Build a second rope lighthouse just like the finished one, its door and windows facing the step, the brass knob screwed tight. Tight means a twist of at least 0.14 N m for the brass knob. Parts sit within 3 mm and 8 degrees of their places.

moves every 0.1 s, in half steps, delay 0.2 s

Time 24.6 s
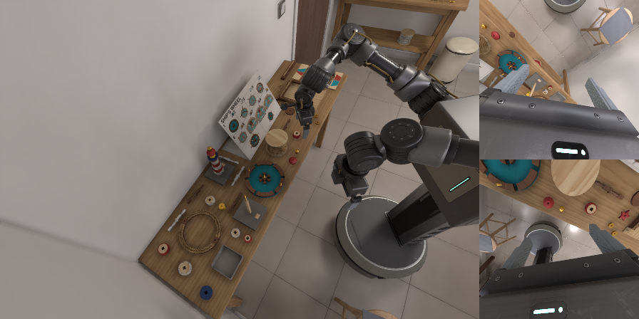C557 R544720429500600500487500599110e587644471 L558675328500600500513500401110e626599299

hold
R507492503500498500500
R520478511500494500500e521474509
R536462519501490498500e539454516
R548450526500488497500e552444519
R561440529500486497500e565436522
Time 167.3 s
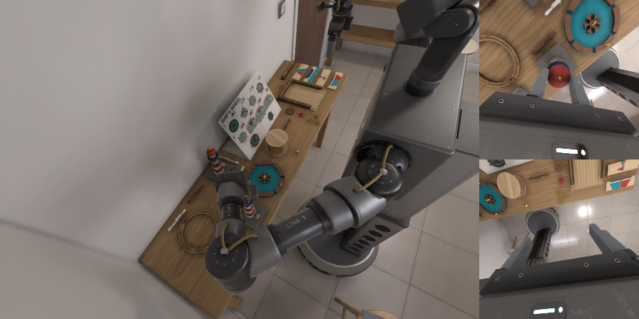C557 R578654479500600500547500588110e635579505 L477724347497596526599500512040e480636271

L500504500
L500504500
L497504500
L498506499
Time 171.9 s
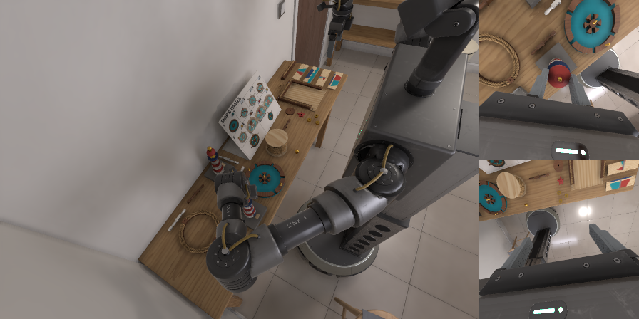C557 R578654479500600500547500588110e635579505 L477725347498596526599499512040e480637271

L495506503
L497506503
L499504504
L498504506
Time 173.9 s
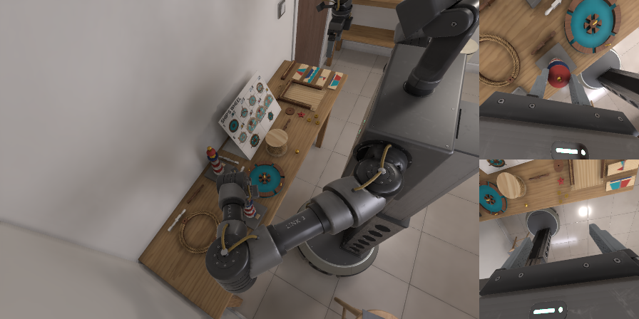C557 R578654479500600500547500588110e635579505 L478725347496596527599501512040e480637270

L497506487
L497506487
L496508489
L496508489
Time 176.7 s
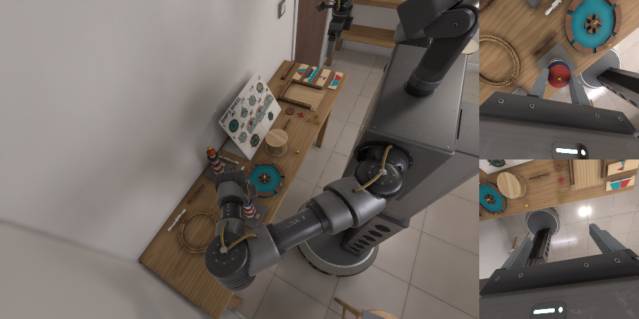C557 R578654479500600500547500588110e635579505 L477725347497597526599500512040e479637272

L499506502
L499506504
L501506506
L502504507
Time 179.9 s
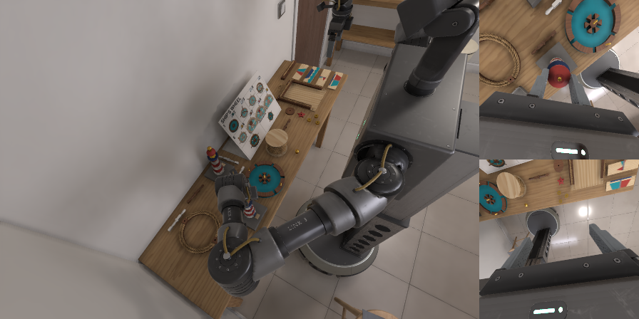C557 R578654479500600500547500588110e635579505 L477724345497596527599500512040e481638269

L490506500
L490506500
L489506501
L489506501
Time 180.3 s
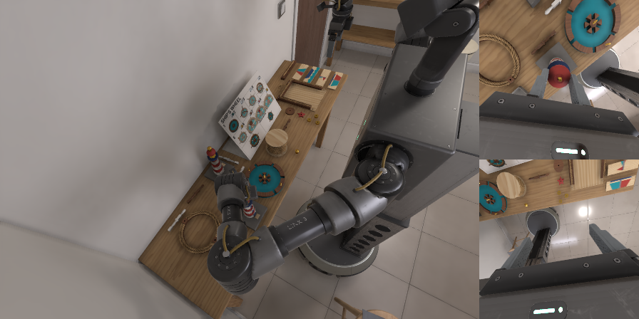C557 R578654479500600500547500588110e635579505 L477725346497596527599499512040e480638270

L490506502
hold
L492506501
L493506502
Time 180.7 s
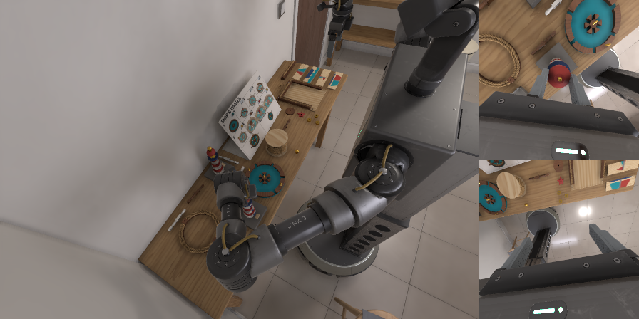C557 R578654479500600500547500588110e635579505 L476724347498597526599499512040e480638271

hold
L496506502
L497506503
L499506504
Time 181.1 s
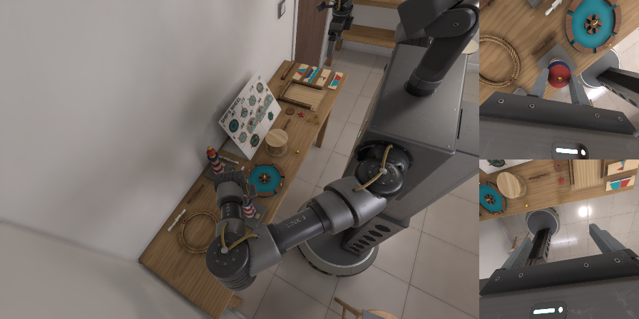C557 R578654479500600500547500588110e635579505 L476724347497597526599500512040e480638272

L499504504
L496504505
L496504502
hold
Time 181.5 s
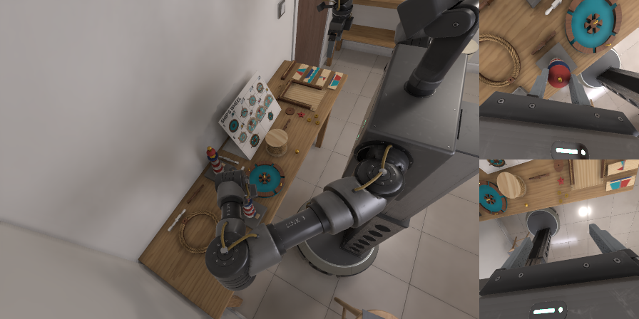C557 R578654479500600500547500588110e635579505 L477725347497597525599500512040e479638272

L497506500
hold
L499506502
L499506504
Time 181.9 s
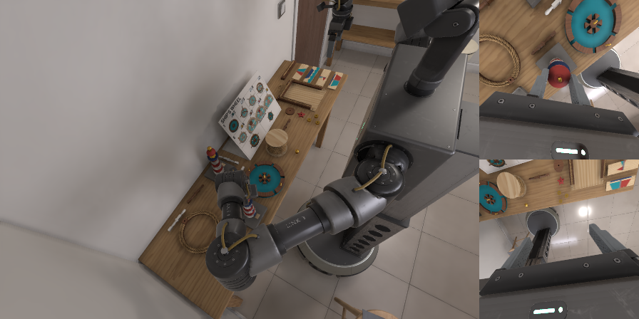C557 R578654479500600500547500588110e635579505 L477725347497597526599500512040e480638272

hold
L501504506
L502504504
hold
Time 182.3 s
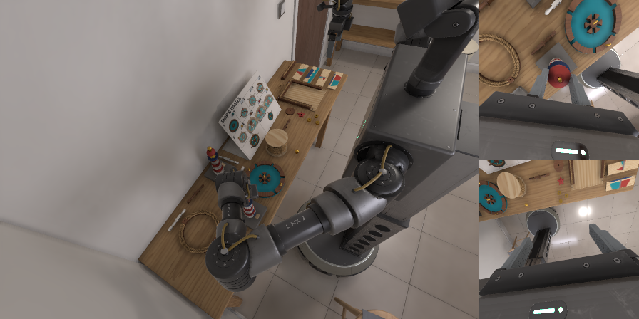C557 R578654479500600500547500588110e635579505 L477725347496597526599500512040e480638272

L503506503
L502504501
L501504498
hold
L500506500501504498500
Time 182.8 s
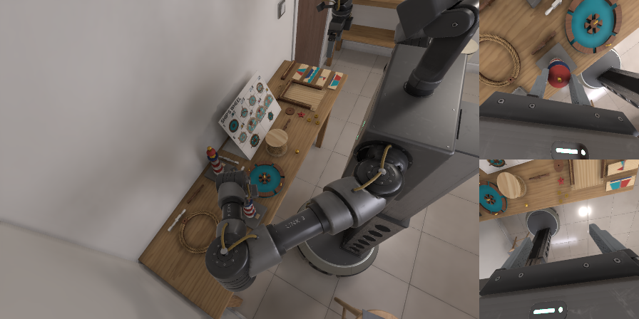C557 R578654479500600500547500588110e635579505 L477725347496597526599501512040e480638271

hold
L501504498
L501506496498496499500
L498506499498494499500
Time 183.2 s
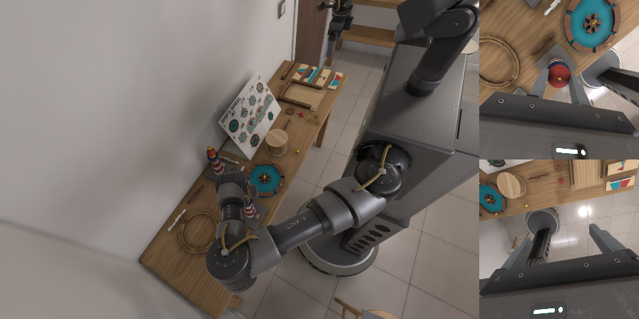C557 R578654479500600500547500588110e635579505 L477725347497596526599500510040e480638271

hold
L500504497500504500500
L500504497500506500500
L501506498
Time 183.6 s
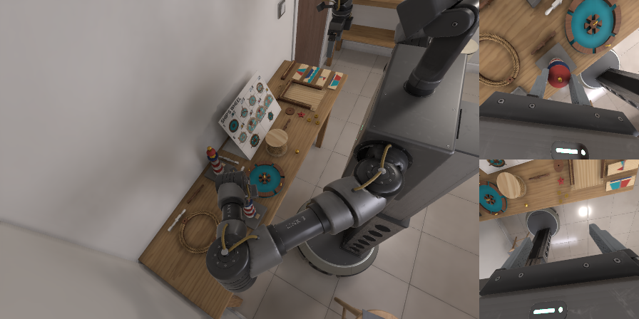C557 R578654479500600500547500588110e635579505 L477725347497596526599500513040e480638271

L500506500498498499500
L498506499498494499500
L501506498
L501504498500500500500
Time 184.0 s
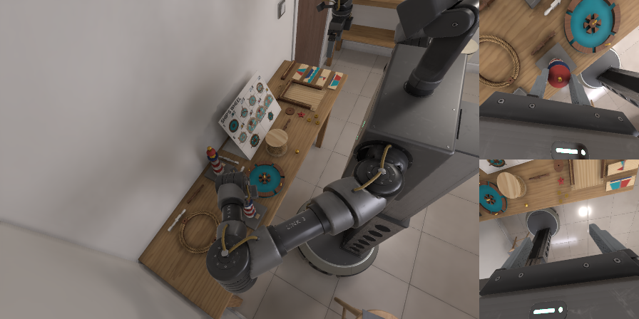C557 R578654479500600500547500588110e635579505 L477725347497596526599500511040e480638271

hold
hold
hold
hold
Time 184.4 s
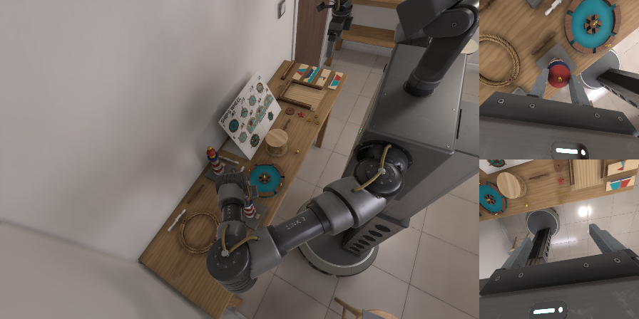C557 R578654479500600500547500588110e635579505 L477725347496596527599500512040e480638270

L500500500500500500500
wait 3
L500502500500500500518
L501502498498502499500
L502488494
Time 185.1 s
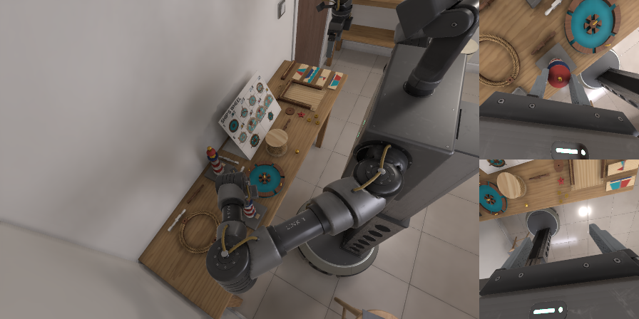C557 R578654479500600500547500588110e635579505 L477725347497596527599500512040e480638270

L503470493500500500514
L508460499
L514462509500498500496
L520468529500498500500
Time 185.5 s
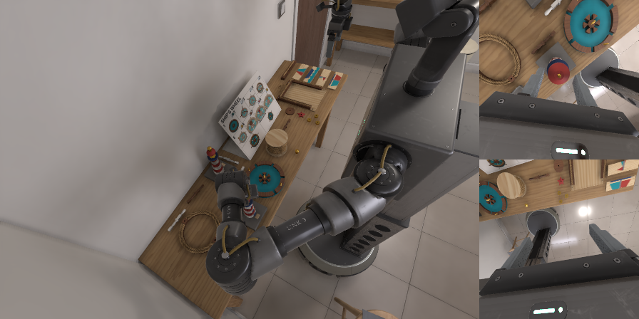C557 R578654479500600500547500588110e635579505 L477722346497596526599500511056e481637269

L526474550500496500494
L535486575500494500500
L542498588503494500496e464496602
L550514594504496501500e466508609
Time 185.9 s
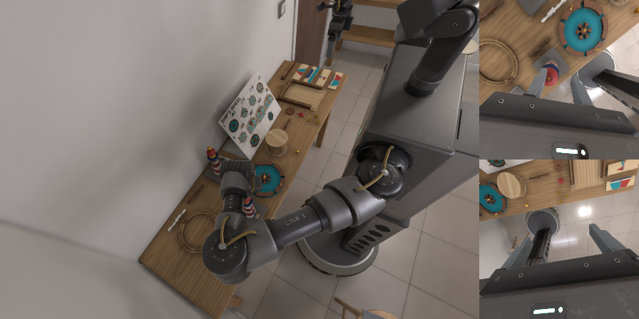C557 R578654479500600500547500588110e635579505 L482715353496596527599500514046e478634274

L553526590504496501497e473520609
L561538586507498501500e483532610
L563544585509498502500e488546604
L565550581510500500500e499556600
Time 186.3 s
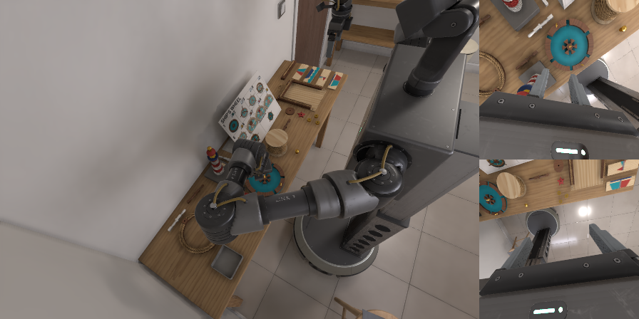C557 R578654479500600500547500588110e635579505 L492718372495596529598500517039e471635296

L565552579510502500500e507556596
L566556577512502502500
L566556577512502502497
L564556573512502502500
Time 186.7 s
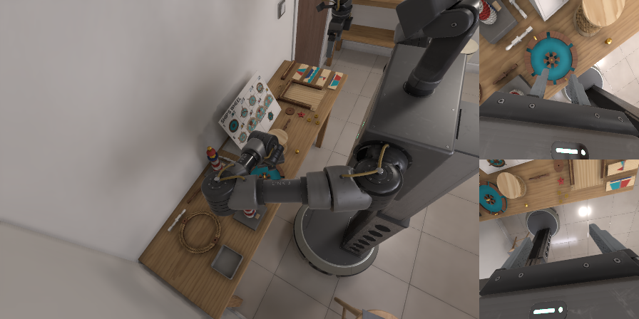C557 R578654479500600500547500588110e635579505 L503727387494594534599500517039e470645317

L564556573512502502500
L566558571510502503500
L564558573512504502500
L564560573513504503500
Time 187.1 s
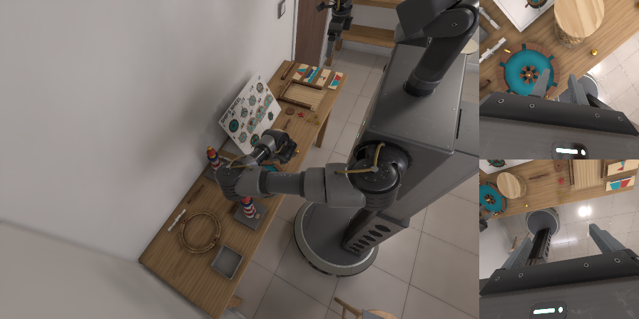C557 R578654479500600500547500588110e635579505 L519740405494591542599500516036e476660334

L563560572513504503500e550572543
L561560568512504502500e551564539
L557558567512504502500e549556535
L550552559512502502500
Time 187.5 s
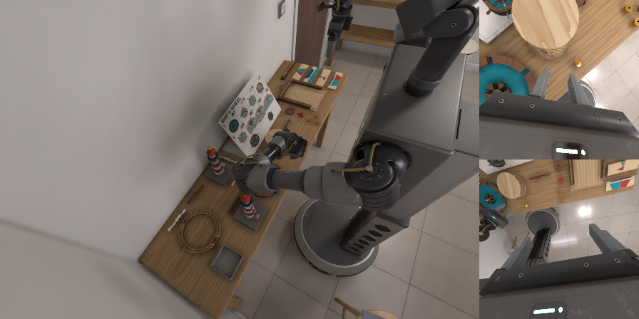C557 R578654479500600500547500588110e635579505 L532753420493587549599500513036e485675345

L543544548509502502500
L532532536507502501500
L521520525507502501500
L510510510
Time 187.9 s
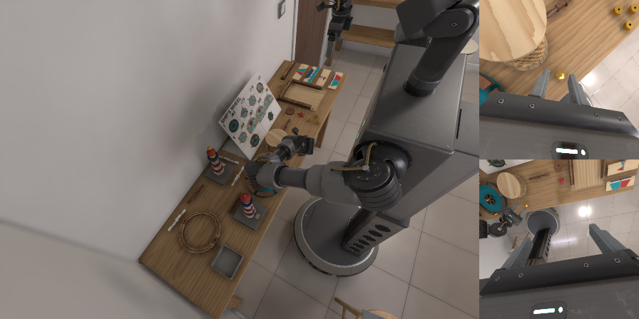C557 R578654479500600500547500588110e635579505 L542763432493584555599500512036e495686353

hold
hold
hold
hold
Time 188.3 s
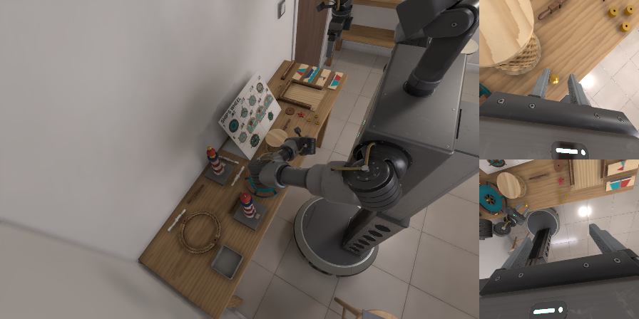C557 R578654479500600500547500588110e635579505 L544765434494582557599500511036e498688355

L497514500
L494530501
L496538499
L496536499
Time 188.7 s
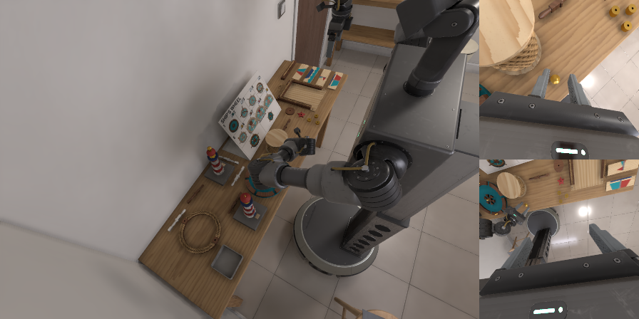C557 R578654479500600500547500588110e635579505 L544767434494582557599500511036e498688355

L497530497
L500522497
L501512498
hold
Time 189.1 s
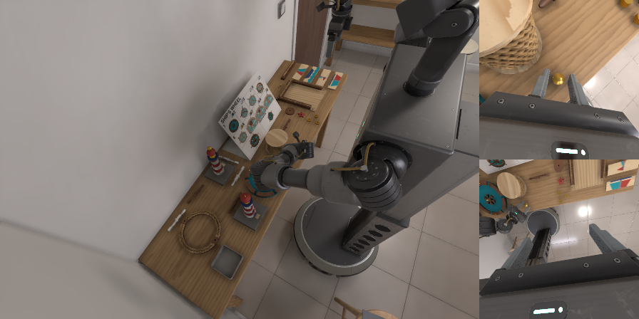C557 R578654479500600500547500588110e635579505 L543773434494582557599500511036e500691354

hold
L500498500500500500474
hold
hold
hold
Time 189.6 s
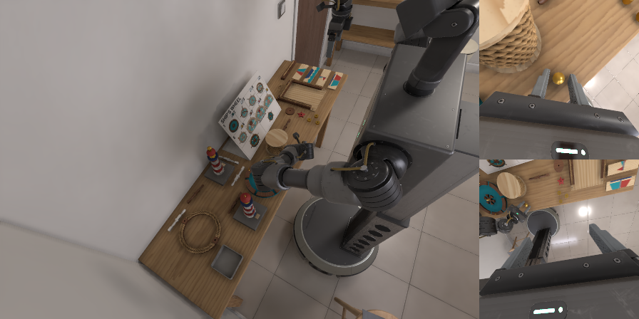C557 R578654479500600500547500588110e635579505 L543775434494582557599500511035e501691354

L498498499
L498486496
L494472492
L486460479500502500500
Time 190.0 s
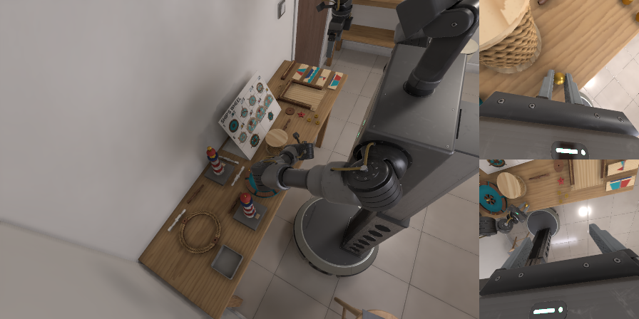C557 R578654479500600500547500588110e635579505 L543775434494582557599500511021e501691354

L476452463500506500500
L463446447500508500500
L455442435500510500500
L448442424500512500500
